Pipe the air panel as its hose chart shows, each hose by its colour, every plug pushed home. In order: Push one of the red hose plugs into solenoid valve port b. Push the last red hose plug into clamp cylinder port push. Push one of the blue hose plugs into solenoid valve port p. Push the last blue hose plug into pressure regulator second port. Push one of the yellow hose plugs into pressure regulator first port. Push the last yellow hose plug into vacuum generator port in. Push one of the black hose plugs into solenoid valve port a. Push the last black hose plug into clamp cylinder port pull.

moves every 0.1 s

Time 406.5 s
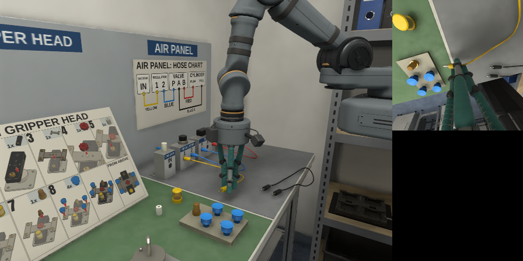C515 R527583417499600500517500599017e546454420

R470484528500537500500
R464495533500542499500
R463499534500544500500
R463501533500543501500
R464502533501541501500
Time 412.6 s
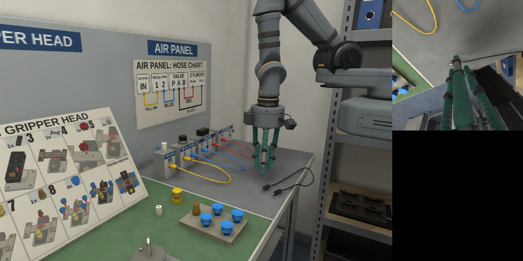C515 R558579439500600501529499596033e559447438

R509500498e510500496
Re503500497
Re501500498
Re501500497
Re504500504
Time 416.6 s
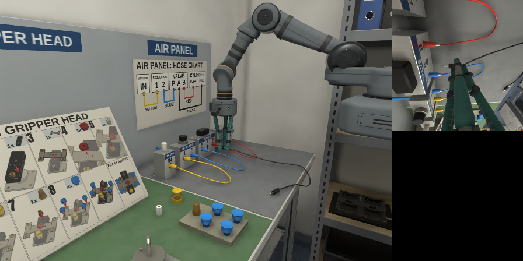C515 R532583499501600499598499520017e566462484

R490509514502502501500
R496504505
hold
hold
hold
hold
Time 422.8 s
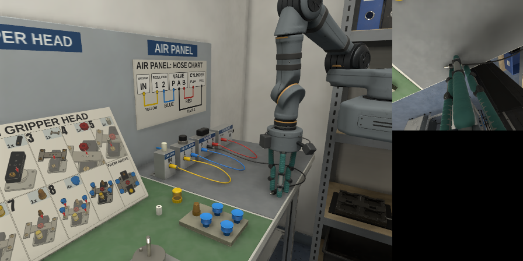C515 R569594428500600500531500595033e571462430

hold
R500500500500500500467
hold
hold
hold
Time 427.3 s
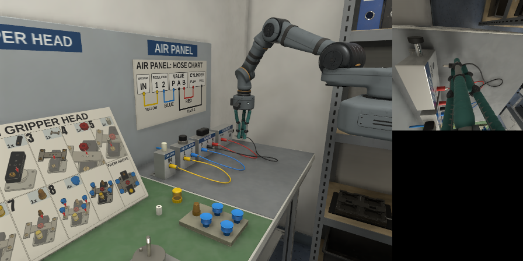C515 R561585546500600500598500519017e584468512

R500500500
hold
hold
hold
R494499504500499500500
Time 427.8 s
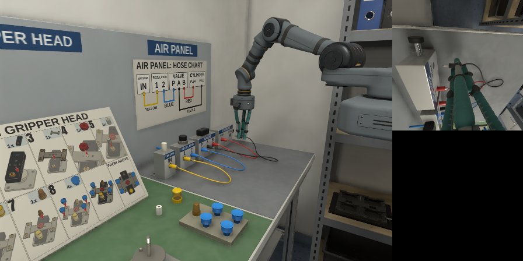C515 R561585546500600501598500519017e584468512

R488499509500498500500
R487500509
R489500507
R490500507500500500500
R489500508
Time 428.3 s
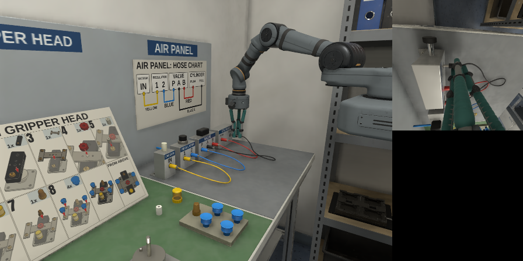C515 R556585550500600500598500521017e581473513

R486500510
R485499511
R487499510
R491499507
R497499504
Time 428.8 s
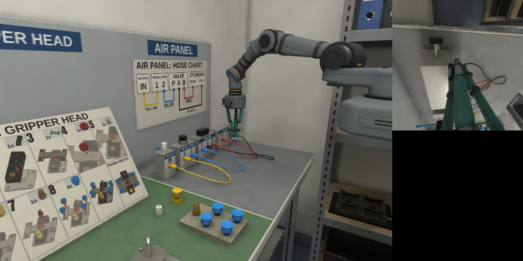C515 R553585552502600498598499520017e580478514

R503499500
R504499499
hold
hold
hold
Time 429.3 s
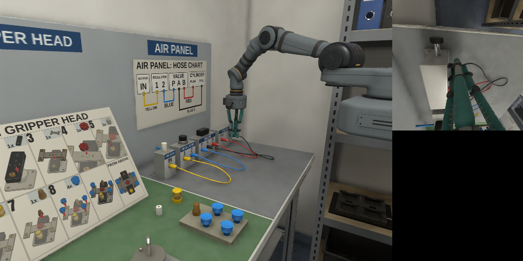C515 R553585552500600500598500521017e580475513

R504499499500500500515
R504499499500500500512
hold
hold
R501499500500500499504
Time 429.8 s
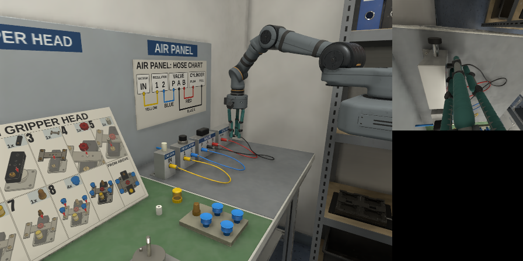C515 R554585552500600500598500521029e581474513

R502491499
R505482497500500500500
R514472491
R524467484500500500540
R533467478499500500540
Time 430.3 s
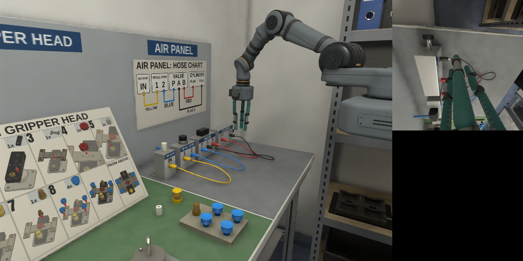C515 R560574548500600501598500521036e585462510

R538470474499501499540
R540473474499501499540
R537475475499500499540
R529481481499500499540
R520487486498500499540
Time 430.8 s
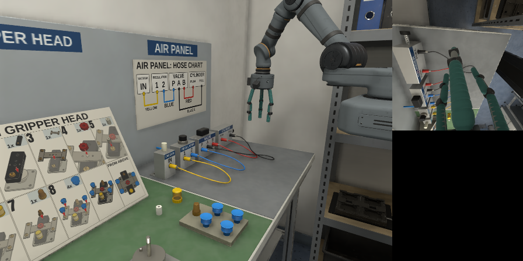C515 R579559534499600502598501521083e598442499

R510494493498500499540
R503499498499500499540
R500501500499500499532
hold
hold
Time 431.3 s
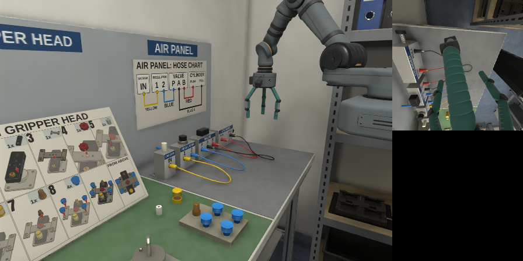C515 R581558533500600500598500521127e600441498

hold
hold
hold
hold
hold
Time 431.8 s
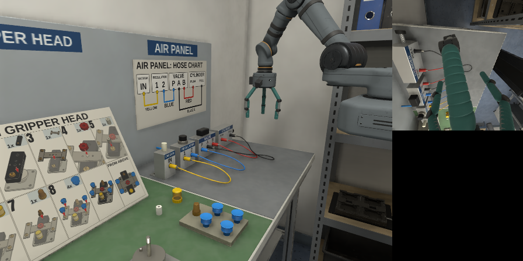C515 R581558533500600500598500521128e600441498

hold
hold
hold
hold
hold
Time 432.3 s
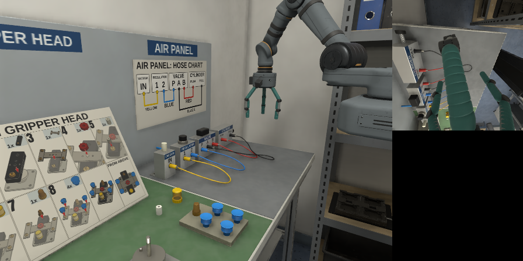C515 R581558533500600500598500521128e600441498

done
